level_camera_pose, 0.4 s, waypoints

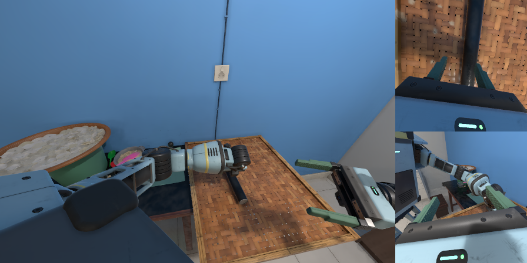R 263 281 193, -95 7 30, 28 -20 94, 110. L 160 555 457, -2 92 40, 100 0 6, 64. Camera 653, 0 55 83, 100 0 0
R566570298405507530528480594110 L540639364498592540600500506064

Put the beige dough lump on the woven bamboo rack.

L523638366507593537597502477064
